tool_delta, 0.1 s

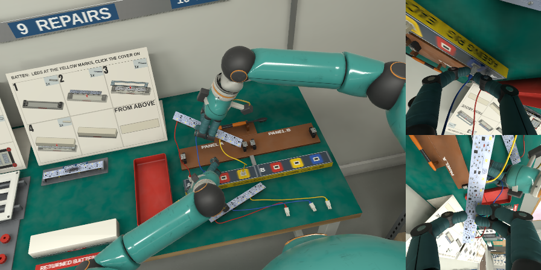R -74 689 605, -42 90 10, -8 8 -99, 12, tips 0 -18 130, 12 11 129, -12 9 131. L -96 865 571, -15 69 71, -78 36 -52, 25, tips 0 7 143, 12 -13 142, -12 -58 147. Base. Camera 910, -8 76 64, 99 10 0

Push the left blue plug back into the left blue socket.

R500500500500500500489t500503498i500500500m500495498 L503502503500500500485t500494497i500509496m500500500 B500500500
